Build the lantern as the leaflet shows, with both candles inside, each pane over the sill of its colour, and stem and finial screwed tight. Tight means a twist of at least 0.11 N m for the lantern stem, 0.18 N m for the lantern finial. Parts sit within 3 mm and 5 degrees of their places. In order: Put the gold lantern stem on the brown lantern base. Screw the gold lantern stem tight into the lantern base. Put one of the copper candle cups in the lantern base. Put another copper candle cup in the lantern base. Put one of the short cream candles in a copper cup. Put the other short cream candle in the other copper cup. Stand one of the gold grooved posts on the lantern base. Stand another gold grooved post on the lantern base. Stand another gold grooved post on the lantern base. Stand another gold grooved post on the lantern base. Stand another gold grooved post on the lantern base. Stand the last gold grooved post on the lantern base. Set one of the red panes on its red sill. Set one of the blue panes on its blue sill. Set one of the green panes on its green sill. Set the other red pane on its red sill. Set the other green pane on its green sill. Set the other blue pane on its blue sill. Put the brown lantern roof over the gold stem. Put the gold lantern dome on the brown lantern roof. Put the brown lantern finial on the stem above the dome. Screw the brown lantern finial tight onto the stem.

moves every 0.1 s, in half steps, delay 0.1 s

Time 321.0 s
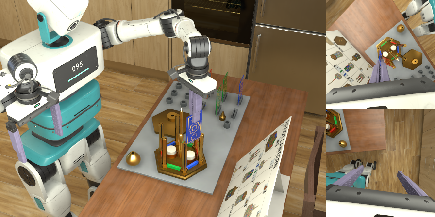C538 R412720482504600505447506415128e353684446 L521724516498600501437498578002e510673589

hold
L500502500
L500508500
L501512502
L501512502
L500510500
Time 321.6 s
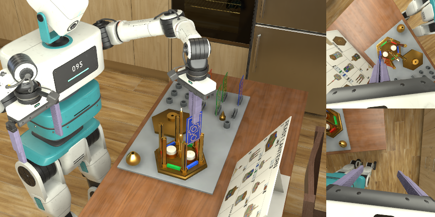C538 R412720482504600505447506415128e353684446 L521726517498600501437498578002e511674589

L500510500
L500512500
L500512500
L498510501
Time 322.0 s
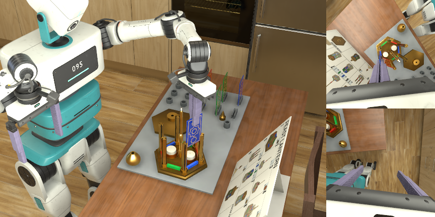C538 R412720482504600505447506415128e353684446 L521728517498600501437498578002e511675589

L498510501
L500512500
L500512500
L500512500
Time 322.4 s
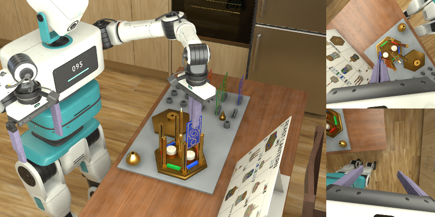C538 R412720482504600504447506415128e353684446 L521730517498600501437498578002e512676590

L500512500
L500510500
L501510502
L501512502
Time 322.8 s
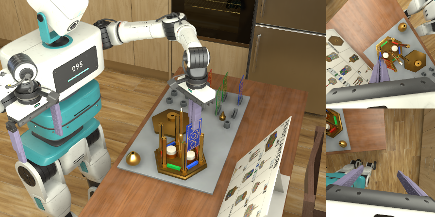C538 R412720482504600505447506415128e353684446 L521733517498600501437498578002e512677590

L500512500
L500512500
L500512500
L500510500
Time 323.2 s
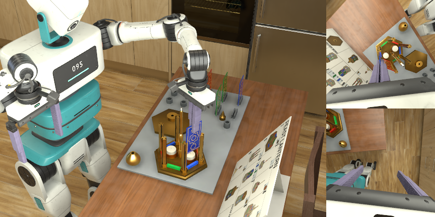C538 R412720482504600505447506415128e353684446 L521736517498600501437498578002e513679591

L500510500
L500510500
L499510498
L499512498
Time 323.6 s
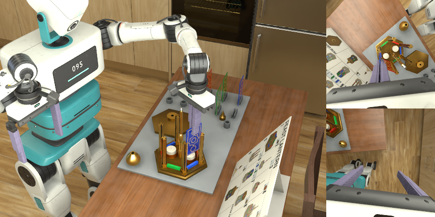C538 R412720482504600504447506415128e353684446 L521738517498600501437498578002e513680591

L497512500
L498512501
L500510500
L500510500
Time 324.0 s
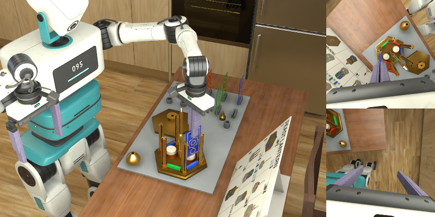C538 R412720482504600505447506415128e353684446 L521741517498600501437498578002e514681591

L500510500
L501510502
L501510502
L500510500
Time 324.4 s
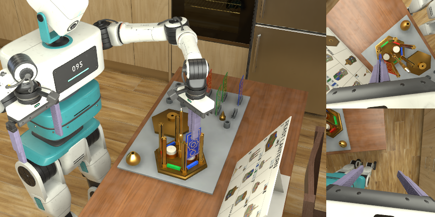C538 R412720482504600505447506415128e353684446 L521743517498600501437498578002e514682591

L500512500
L500512500
L501510502
L500510500
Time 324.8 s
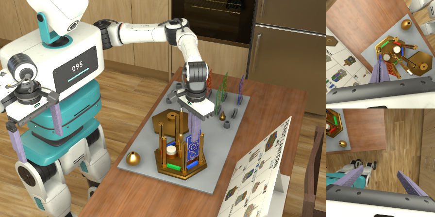C538 R412720482504600505447506415128e353684446 L521746517498600501437498578002e514683591

L500512500
L500512500
L500512500
L500512500
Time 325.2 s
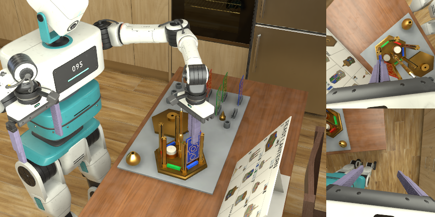C538 R412720482504600505447506415128e353684446 L521748517498600501437498578002e515685592

L500510500
L500510500
L500510500
L500510500
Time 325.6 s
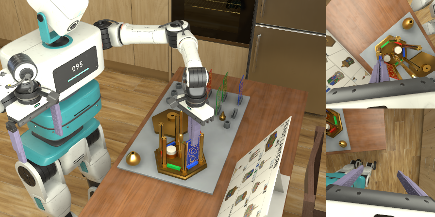C538 R412720482504600504447506415128e353684446 L521751517498600501437498578002e515686591

L500510500
hold
L500500500
hold
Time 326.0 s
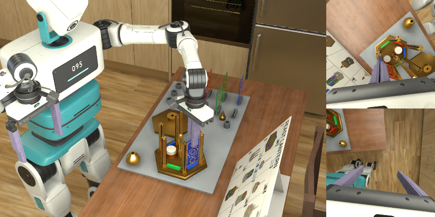C538 R412720482504600504447506415128e353684446 L521752517499600501437499578002e515686592

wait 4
L500500500500500500514
hold
hold
hold
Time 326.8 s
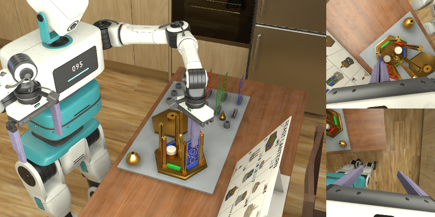C538 R412720482504600505447506415128e353684446 L521752517498600501437498578002e515686592

hold
hold
hold
hold
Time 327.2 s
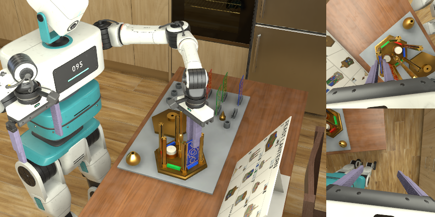C538 R412720482504600504447506415128e353684446 L521752517498600501437498578016e515686592

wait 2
L500492500
L498482501
L498464501
L502450503
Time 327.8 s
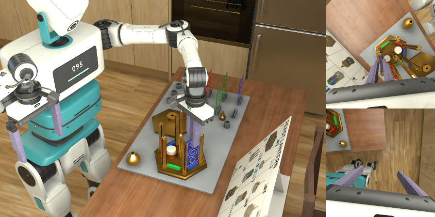C538 R412720482504600504447506415128e353684446 L521750517498600501437499578016e515685592

L502450506
L503458513
L510474530
L520488548
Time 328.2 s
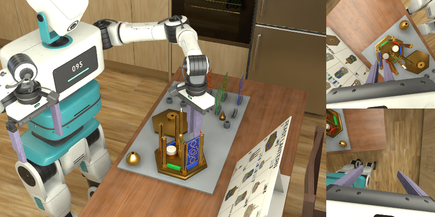C538 R412720482504600505447506415128e353684446 L521739518498600501437499578016e514681593

L526498566500494500500
L528502579500488500500
L530502585500484500500
L532502587501480502505
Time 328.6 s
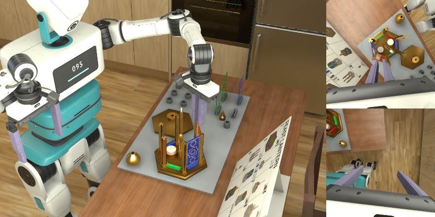C538 R412720482504600505447506415128e353684446 L526738532499600500434499575016e518681606

L532502587501480502500
L532502587501480502500
L533502588501480502500e493502573
L533504588502480499497
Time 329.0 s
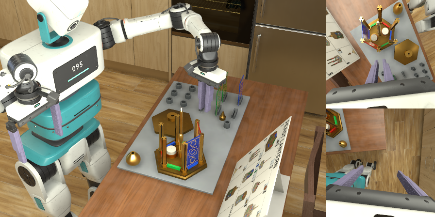C538 R412720482504600505447506415128e353684446 L534738550498600500423499564021e519683624

L532504587502480499500
L532504587501480502500
L532504587501480502507
L533502588502480499500
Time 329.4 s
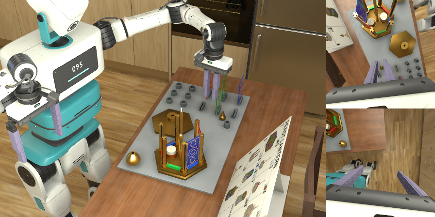C538 R412720482504600505447506415128e353684446 L541739569498600500414499551018e516684640

L533500586502480499500
L532502584500480500500
L529504576500486500500
L523504566502492499500
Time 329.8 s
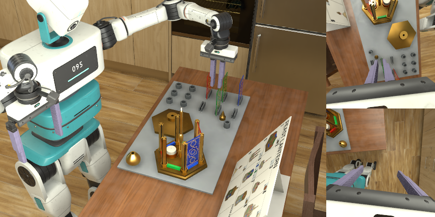C538 R412720482504600505447506415128e353684446 L549740588498600499407499537018e512688652

L517512548
L513524533
L507536519e494504512
L503538508
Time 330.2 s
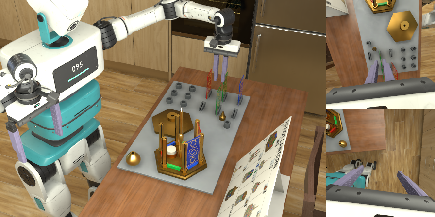C538 R412720482504600505447506415128e353684446 L553743599499600500406499534018e509690658

L501530502
L500522500
hold
L500502500
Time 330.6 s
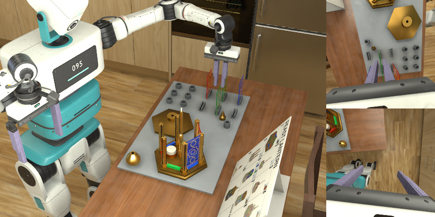C538 R412720482504600504447506415128e353683446 L553750600499600500406499534018e508691659

hold
hold
L502506499
L505514496
L506522498
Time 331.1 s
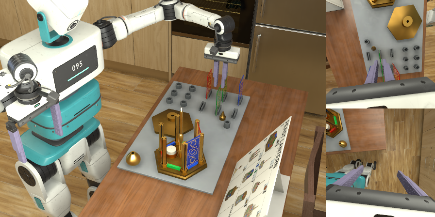C538 R412720482504600505447506415128e353683446 L554750600499600500406499534018e508691659

L504528499
L503528500
L500528500
L498522501
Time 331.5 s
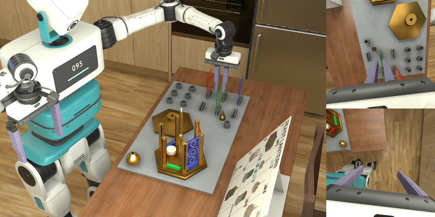C538 R412720482504600504447506415128e353683446 L555756599499600500406499534018e509693659

L500514500
hold
hold
hold
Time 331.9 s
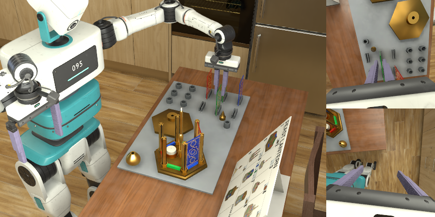C538 R412720482504600504447506415128e353683446 L554759600499600500406499534018e509694659

L500500500500500500494
hold
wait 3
L500500500500500500496
hold
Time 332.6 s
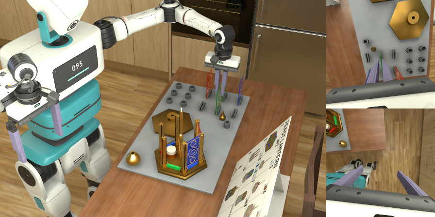C538 R412720482504600504447506415128e353683446 L554759600499600500406499534012e509694659

L500500500500500500497
hold
hold
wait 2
L500492500
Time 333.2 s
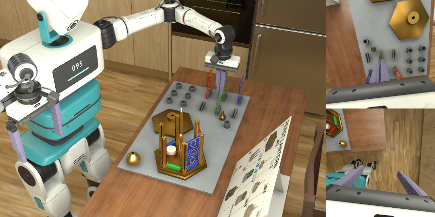C538 R412720482504600504447506415128e353683446 L554759600499600500406499534002e509694659

L500480500
L500464500
L501448502
L500428500
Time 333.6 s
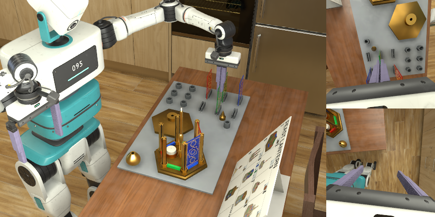C538 R412720482504600504447506415128e353683446 L555754600499600500406499534002e508693659

L498416497
L494418482
L489428463501500502500e513466467
L483442445
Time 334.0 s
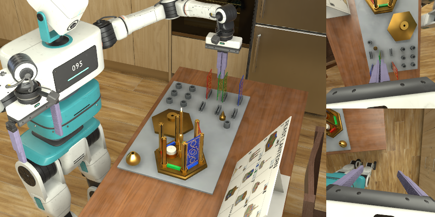C538 R412720482504600504447506415128e353683446 L554736597499600499406499534002e510689656

L480454435
L480470432500494500500
L481480433500488500500
L479484437498478501500
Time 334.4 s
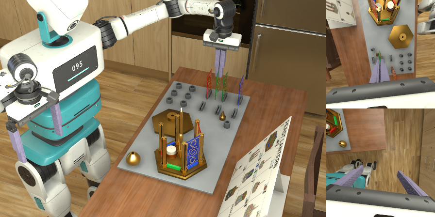C538 R412720482504600504447506415128e353683446 L549727583498600500405498531002e513682647

L479486440497470500500
L480488442499466498500
L480486442500466500500
L480484442500466500500e503478458
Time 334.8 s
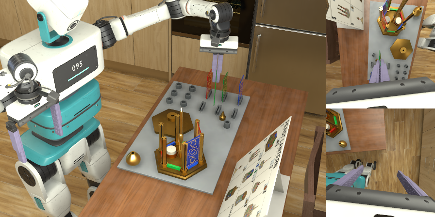C538 R412720482504600504447506415128e353683446 L546724571499600500401499512002e516679638

L480486442499466498500
L482486443499466498500
L483484445498466501500
L482484443498466501500
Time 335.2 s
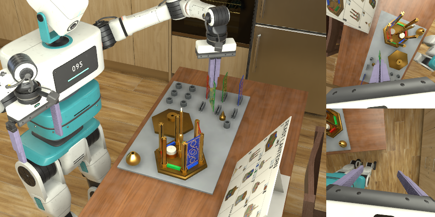C538 R412720482504600504447506415128e353684446 L543721556499600499402499482002e516675628

L480484442500466500500
L479486440499466498500
L479492440499466498500
L479494440500466500500
